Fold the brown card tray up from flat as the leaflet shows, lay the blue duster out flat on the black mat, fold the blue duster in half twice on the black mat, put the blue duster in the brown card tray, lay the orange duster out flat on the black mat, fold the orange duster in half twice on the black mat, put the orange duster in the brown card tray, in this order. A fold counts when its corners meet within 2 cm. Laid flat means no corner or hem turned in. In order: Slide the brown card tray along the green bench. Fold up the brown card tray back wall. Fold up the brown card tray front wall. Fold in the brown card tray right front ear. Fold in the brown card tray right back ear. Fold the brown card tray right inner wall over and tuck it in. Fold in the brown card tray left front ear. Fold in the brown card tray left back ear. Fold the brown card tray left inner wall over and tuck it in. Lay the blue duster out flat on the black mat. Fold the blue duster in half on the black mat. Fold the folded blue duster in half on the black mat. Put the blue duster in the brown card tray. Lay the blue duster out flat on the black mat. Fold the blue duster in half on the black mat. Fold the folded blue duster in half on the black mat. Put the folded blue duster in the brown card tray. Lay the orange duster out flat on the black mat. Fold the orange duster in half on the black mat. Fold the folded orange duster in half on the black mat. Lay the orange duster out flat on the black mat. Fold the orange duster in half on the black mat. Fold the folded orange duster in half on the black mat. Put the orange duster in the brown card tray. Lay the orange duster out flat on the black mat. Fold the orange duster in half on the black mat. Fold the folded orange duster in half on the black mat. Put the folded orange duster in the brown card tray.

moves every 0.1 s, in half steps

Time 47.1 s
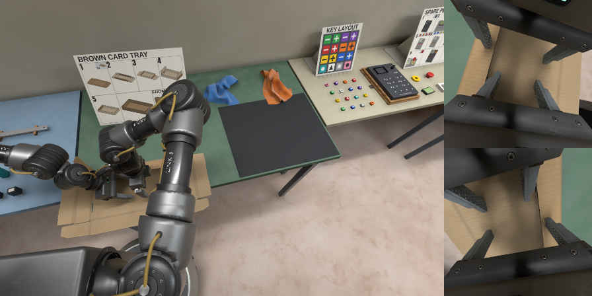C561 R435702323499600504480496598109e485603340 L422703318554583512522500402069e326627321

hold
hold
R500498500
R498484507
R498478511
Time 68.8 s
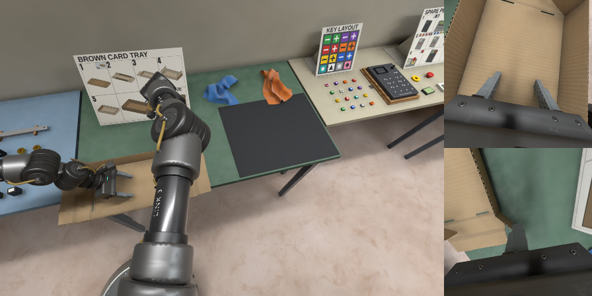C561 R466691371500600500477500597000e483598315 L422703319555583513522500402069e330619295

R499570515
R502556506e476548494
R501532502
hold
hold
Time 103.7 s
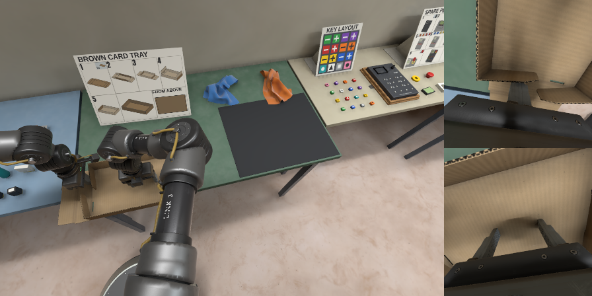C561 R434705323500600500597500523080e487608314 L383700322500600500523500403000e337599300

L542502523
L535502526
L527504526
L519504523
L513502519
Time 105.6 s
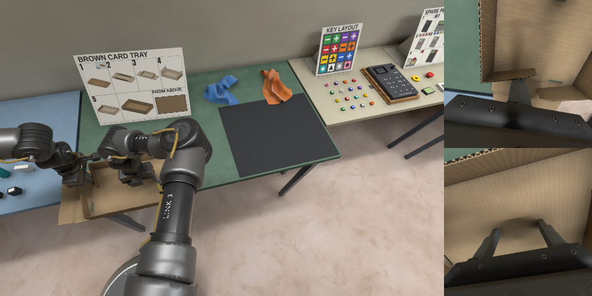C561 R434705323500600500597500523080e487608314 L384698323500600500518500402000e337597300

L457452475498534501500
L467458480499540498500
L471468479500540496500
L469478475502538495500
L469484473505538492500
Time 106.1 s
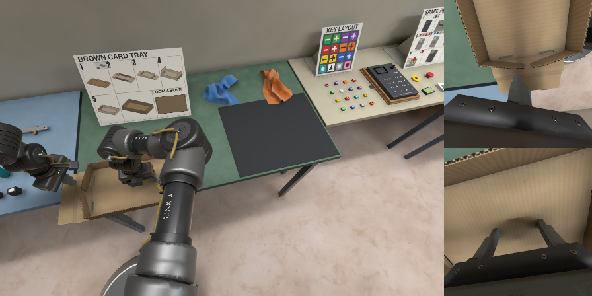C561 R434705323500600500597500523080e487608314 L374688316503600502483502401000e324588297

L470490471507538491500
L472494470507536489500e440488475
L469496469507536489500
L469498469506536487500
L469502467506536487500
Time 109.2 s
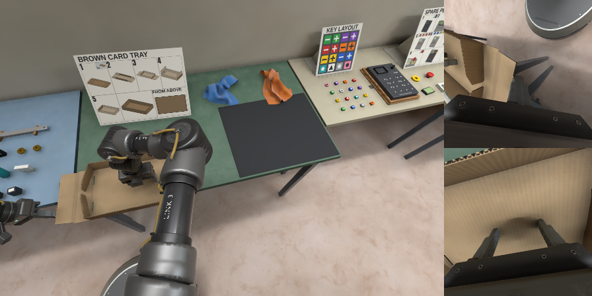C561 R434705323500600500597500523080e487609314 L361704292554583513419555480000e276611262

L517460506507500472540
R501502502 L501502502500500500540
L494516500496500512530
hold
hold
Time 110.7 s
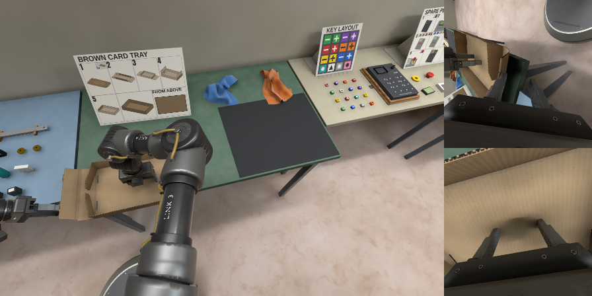C561 R434705324500600500597500523080e487609314 L368696294568571516431570484046e273613257

L549470529508500469500
R501512497 L551470534508500469500
L552476536507500474500e519524517
L551484539504500482500
R502512495 L548486544504498488500
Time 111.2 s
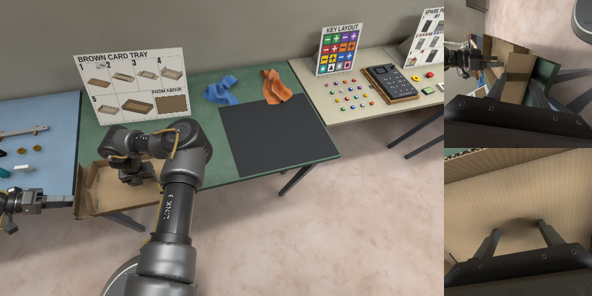C561 R434705324500600501597500523080e487609314 L379690302582553519448585489047e277619260

L547490540502498493500
L547488542
L540494541500498500500
L535498538500498504500
L522506526498500511500
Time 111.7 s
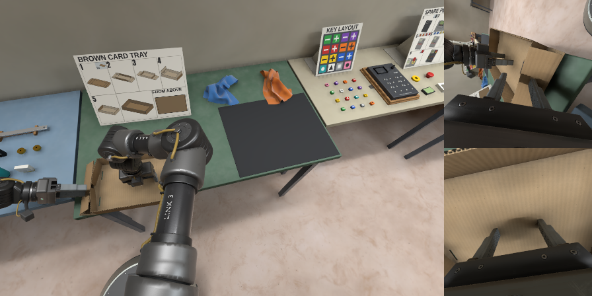C561 R434705324500600501597500523079e487609314 L389688310583552519449585488047e284620268

L514506520498500518500
L508506516497498520500e523470534
L507504514498498522500
L507506512495500527500
L507510506493500532500
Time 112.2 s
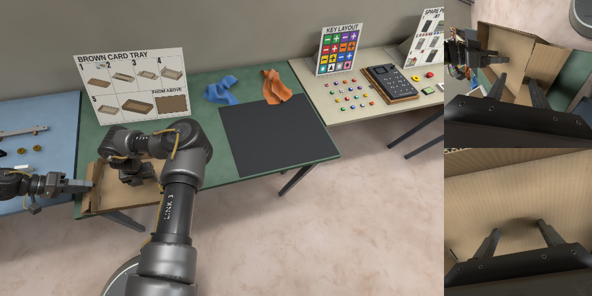C561 R434705324500600501597500523080e487609314 L391688313572567517435574485047e290613277

L507510506493500534500
L508512504493498534500
L505510502494498530500
L503508503494500525500
L501508502495500521500
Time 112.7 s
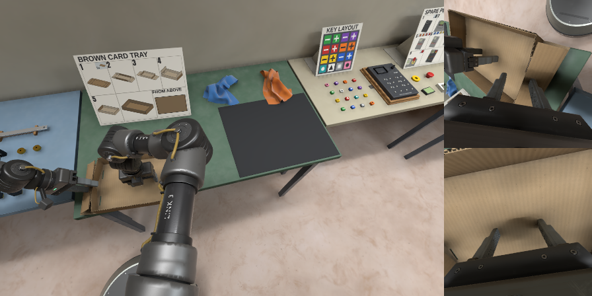C561 R434705324500600501597500523080e487609314 L392690314552584513418554481047e303604287

L501508502495500521500
L501510502495500521500
L503510501495500521500
L503510501495500521500
L501508502497500520500
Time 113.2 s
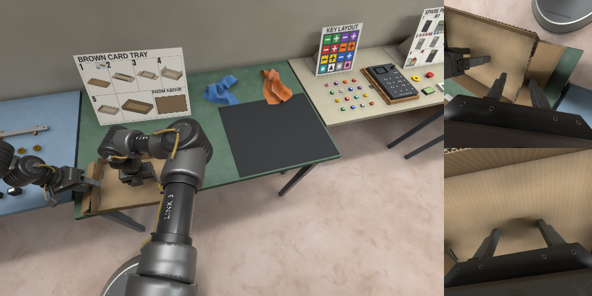C561 R434705324500600501597500523080e487609314 L393691314539592509411540479047e314598293

L501506502499500513500
hold
hold
L494496500
L489488498e490482497
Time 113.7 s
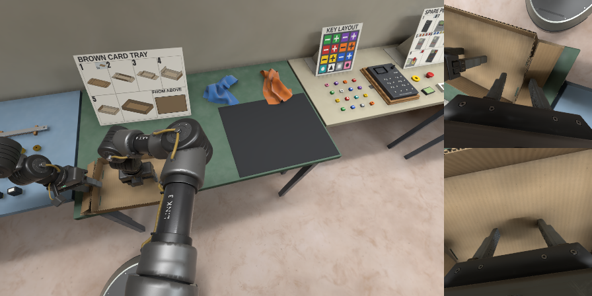C561 R434705324500600501597500523080e487609314 L393692314532594508408533479047e318597295

L482476496498496501500
L475468494497492503500
L468468493494486507500
L463470492492480507500
L460476491489476510500
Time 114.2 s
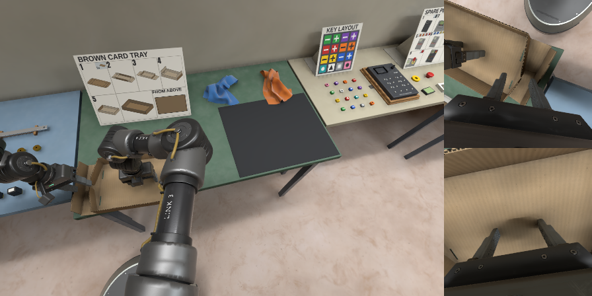C561 R434705324500600501597500523080e487609314 L387685312529596508409530472047e314590293

L461478493489474510500
L469484492491478510500
L477488496494484507500
L489494498497492503500
L496498500499496503500
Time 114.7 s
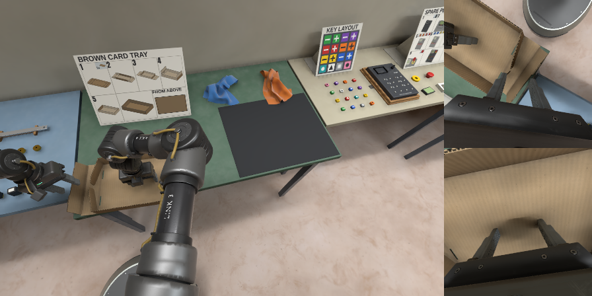C561 R434705324500600501597500523080e487609314 L379680310521598506414521454047e312585292

hold
hold
L501502504497494499540
L502504506496486500540
L502506506494474500540
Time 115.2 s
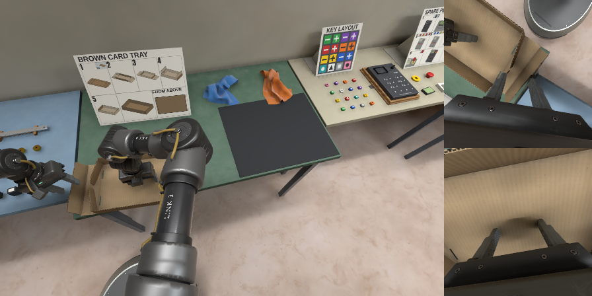C561 R434705324500600501597500523080e487609314 L379680311520598505415520451047e312585292

L505506507494466500540
L505508507493464498540
L505508507493464498533
L503508508491462499500e512504504
L505508509491462499500
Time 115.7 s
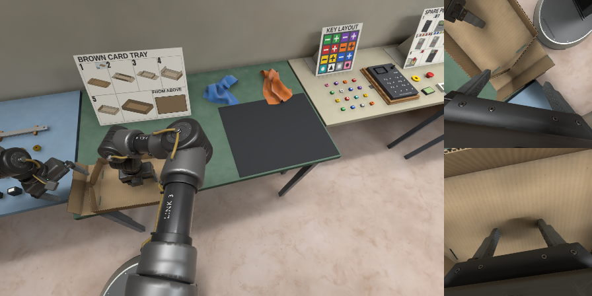C561 R434705324500600500597500523080e487609314 L380682312519598505436516425110e314588293

L505508509494462500500
L505508509494464500500
L505508507493464498500
L505508507491462499500
L505508507491462499500
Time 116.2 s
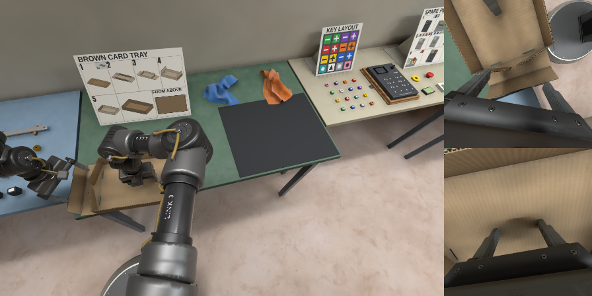C561 R434705324500600500597500523080e487609314 L381684314518598505464511408110e316590294

L505508507491464499500
L505510507493462498500
L505512509494462500500
L505516507494464500500
L505520507492464501500
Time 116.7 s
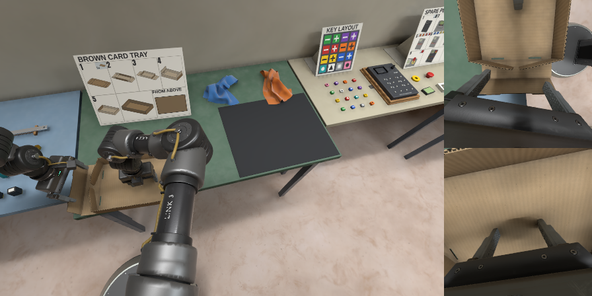C561 R434705324500600500597500523080e487609314 L382686315517598504492506401110e317594295

L505538507493464498500
L505552509493468498500e514534503
L504558505496480500500
L506552504
L513536501500500496500
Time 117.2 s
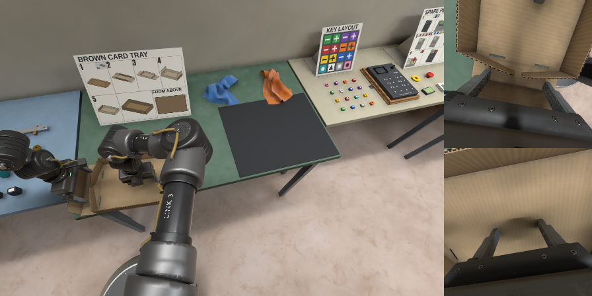C561 R434705324500600500597500523080e487608314 L384698316517599503516500401110e321602296

L525516506503500490500
L537504508503500486500
L548502508503500484500
L555504510504500482500
L557506511503500480500
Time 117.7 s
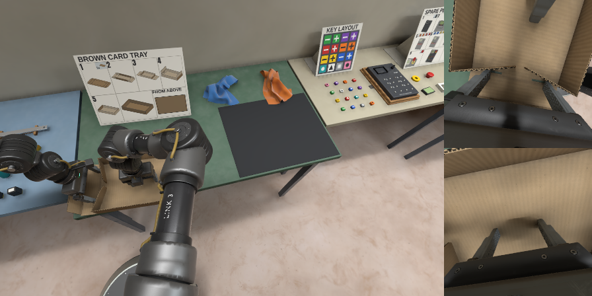C561 R434705324500600500597500523080e487608314 L393700318528596505516500401110e322608295

L557506511502500478500
L555502512503500480500
L553504510504500482500
L551504511505500483500
L543504508502500489500
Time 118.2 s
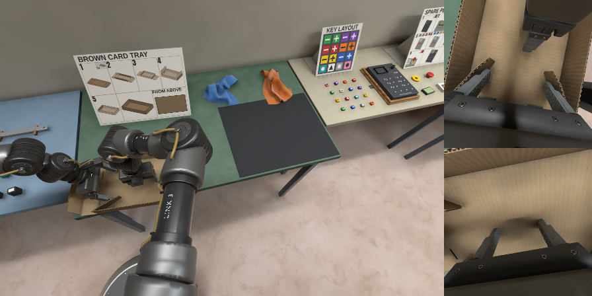C561 R434705324500600500597500523080e487608314 L406701320543590507516500401110e324615294

L534500507501500491500e515506505
L522500502
hold
hold
hold
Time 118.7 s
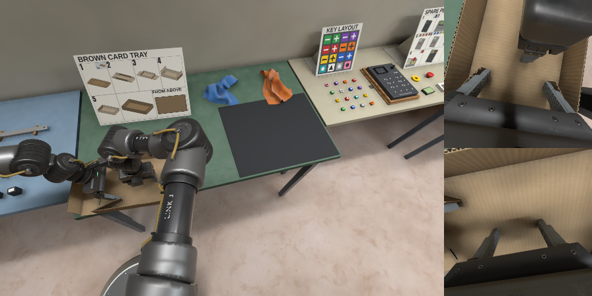C561 R434705324500600500597500523080e487609314 L411701321546588508516500401110e326616295

hold
hold
hold
L497502503
hold
hold
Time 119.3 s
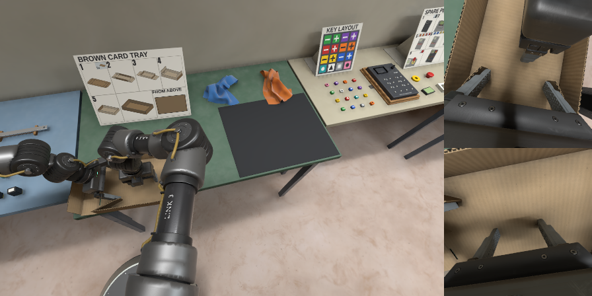C561 R434705324500600500597500523080e487609314 L411701321546588508516500401110e326616295

L500500500
hold
hold
hold
hold
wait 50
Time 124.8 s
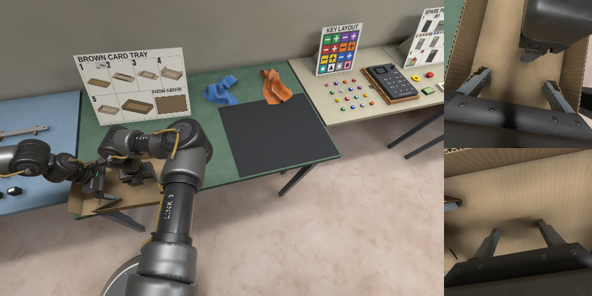C561 R434705324500600500597500523080e487609314 L411701321546588508516500401110e325616295

L487502499501500502500
L473500495500500504500
L453500494499500509500
L442498492498500511500
L433494491497500514500
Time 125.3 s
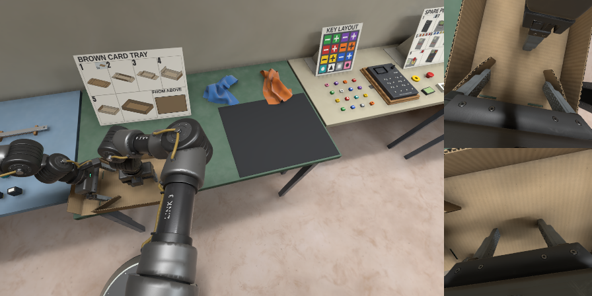C561 R434705324500600500597500523080e487609314 L405701320543590508516501401110e321614294

L435488490497500514500
L440476492497500514500
L449466493499502513500e478454498
L457454494502508510500
L467448491504518505500
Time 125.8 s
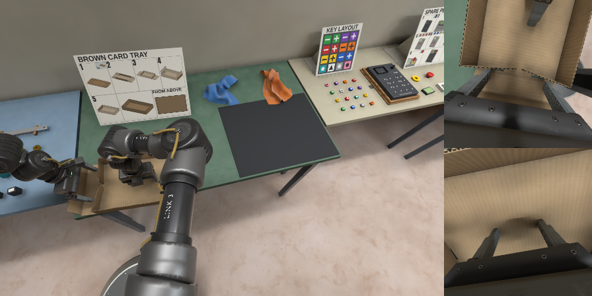C561 R434705324500600500597500523080e487609314 L389694317532595506514502401110e314604293

L471448491507526502500
L476452492510530498500
L481462494510526498500
L488474496506520498500
L495486498502510499500
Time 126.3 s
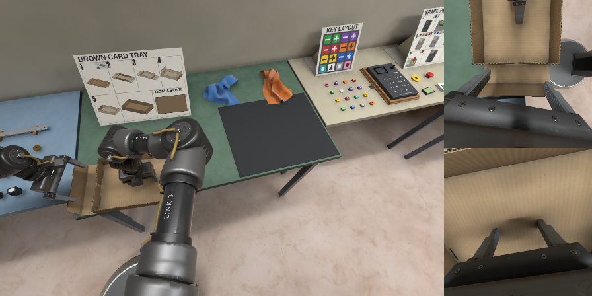C561 R434705324500600501597500523080e487609314 L383683315533594506493509401110e307596290

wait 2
L501502502500500500500
hold
L498502501502504499460
L496500500508510497460
L490502497513518495460
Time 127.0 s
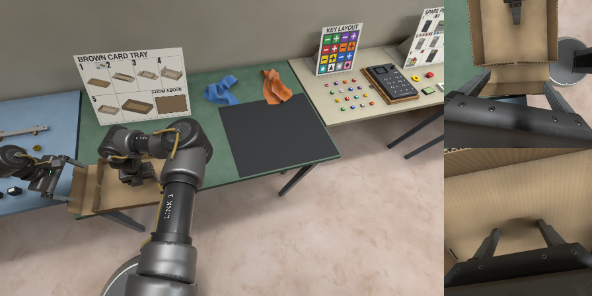C561 R434705324500600500597500523080e487609314 L383683315535594507489511401103e305596289

L485502495518526496460e467500480
L485502493521532494460
L485500493523534492473
L485502493523534492500
L483502494523534492500
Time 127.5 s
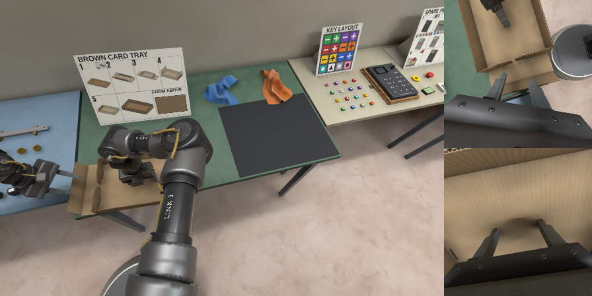C561 R434705324500600500597500523080e487609314 L379683313542590513465529411047e296598284

L485502495524534491500
L485502493523534492500
L486504492523534492500
L486502492523534492500e465508468
L485502493524534491500
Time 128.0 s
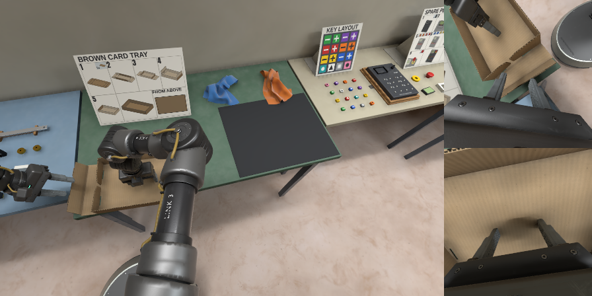C561 R434705324500600500597500523080e487609314 L375683311553583516445548432047e287601276

L484502491524534491500
L486506490524532491500
L486506490524532489500
L486508490524532489500
L485508493523532487500
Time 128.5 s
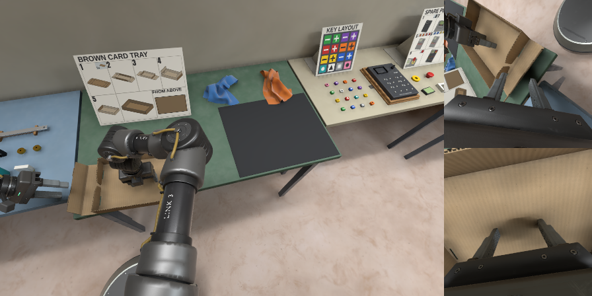C561 R434705324500600500597500523080e487609314 L372684309564575516434565462047e279605267

L484514491522530485500
L484520491523528481500
L486532492521524475500
L488542496517516470500
L490548497512508468500
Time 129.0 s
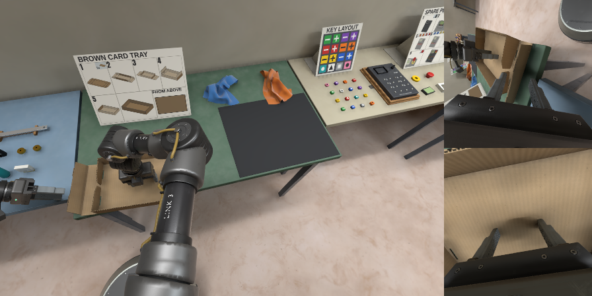C561 R434705324500600500597500523080e487609314 L368690307579560513441580489047e275614260

L493542498509502471500
L506528500506500481500
L527514505503500490500e515522512
L544504509
L550502509
